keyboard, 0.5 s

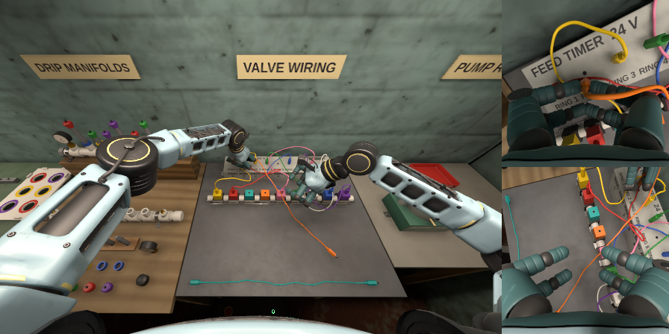R 131 460 308, -57 81 15, 26 0 97, 38, tips 19 -27 111, 19 27 111, -19 27 111, -19 -27 111. L -40 552 501, 10 96 24, 90 1 -43, 5, tips 19 11 107, 19 -11 107, -19 -5 109, -19 4 110. Base. Head 0 49. Camera 650, 0 75 66, 100 0 0

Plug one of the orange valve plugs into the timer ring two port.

L> d3 f16 w8 x5
